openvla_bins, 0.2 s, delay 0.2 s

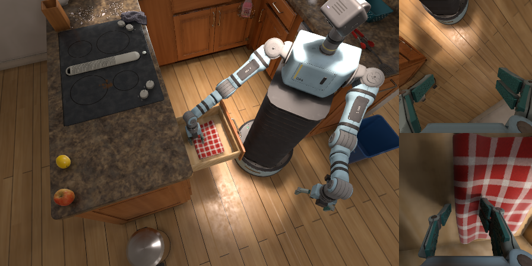R -17 51 1346, 15 57 81, 96 -28 2, 61. L 500 299 981, 0 44 90, 89 40 -20, 120. Camera 1970, 0 -44 -90

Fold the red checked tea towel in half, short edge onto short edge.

128 128 128 128 127 128 23 128 128 128 128 128 128 255
